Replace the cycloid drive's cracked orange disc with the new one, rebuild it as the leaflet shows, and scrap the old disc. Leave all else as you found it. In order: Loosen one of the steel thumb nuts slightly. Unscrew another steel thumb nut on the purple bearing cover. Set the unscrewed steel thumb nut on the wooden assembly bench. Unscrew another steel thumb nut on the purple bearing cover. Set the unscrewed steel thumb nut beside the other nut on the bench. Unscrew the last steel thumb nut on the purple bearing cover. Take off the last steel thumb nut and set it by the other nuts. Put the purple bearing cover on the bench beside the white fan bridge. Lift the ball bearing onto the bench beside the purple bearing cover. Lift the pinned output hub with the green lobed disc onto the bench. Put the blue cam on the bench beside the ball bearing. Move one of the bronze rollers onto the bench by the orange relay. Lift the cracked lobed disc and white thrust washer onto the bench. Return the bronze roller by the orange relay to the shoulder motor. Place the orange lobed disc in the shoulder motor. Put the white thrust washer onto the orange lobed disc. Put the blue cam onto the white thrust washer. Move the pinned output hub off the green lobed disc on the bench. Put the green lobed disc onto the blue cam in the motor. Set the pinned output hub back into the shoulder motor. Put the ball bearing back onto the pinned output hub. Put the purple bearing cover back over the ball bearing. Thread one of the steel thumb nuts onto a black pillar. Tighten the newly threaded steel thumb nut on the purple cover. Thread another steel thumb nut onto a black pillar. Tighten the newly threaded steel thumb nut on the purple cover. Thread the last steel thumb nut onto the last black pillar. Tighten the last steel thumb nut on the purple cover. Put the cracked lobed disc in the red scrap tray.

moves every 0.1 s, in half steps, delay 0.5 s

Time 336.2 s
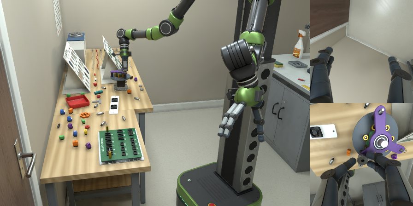C526 R450675745500600507490493599023t500480645i512520647m488519647e522596720 L564617443485588455588533535126t500575645i512426647m488426647e591587538

Rt500506498m500494498
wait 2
R503500501501494502500
R503500501501486502500t500506498i500492498
R504500499500472500500t500507498m500494498
R504500499500460500500
R503500501500452500500t500507497
R504500502500448500500i500491497
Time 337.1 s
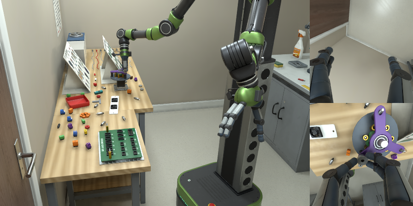C526 R450675745500600507490493599018t500483645i512518647m488517647e522596720 L564617443485588455588533535126t500575645i512426647m488426647e591587538

R504500502499446498500
R504500502499444498500
R503500501500444500500
R504500502500444500500
R504500502500444500500
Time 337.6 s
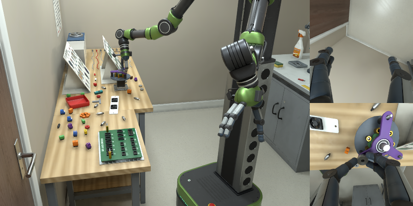C526 R450675745498600507468493595017t500483645i512518647m488517646e520595721 L564618443485588455588533535126t500575645i512426647m488426647e591587538

R504500502500444500500
R503500501500444500500
R503500501502444499500
R501500502502444499500
R501500502500444500500
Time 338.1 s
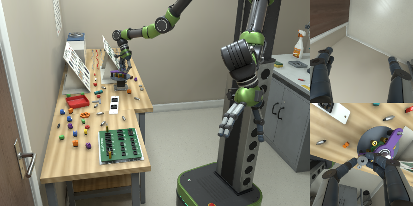C526 R450676746495600505432493573017t500483644i512518647m488517646e516592721 L564618443485588455588533535126t500575645i512426647m488426647e591587538

R503500501500444500500
R504500502500444500500
R502500503502444499500
R501500502500444500500
R501500502500444500500
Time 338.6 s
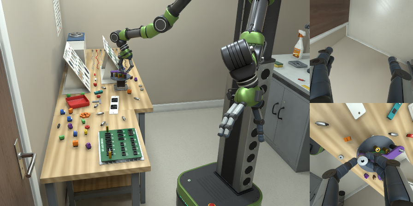C526 R450676746493600503407493536017t500483644i512518647m488516646e513590719 L564618443485588455588533535126t500575645i512426647m488426647e591587538

R503500501500446500500
R501500502500446500500
R501500502500444500500
R501500502501444502500
R501498502501444502500
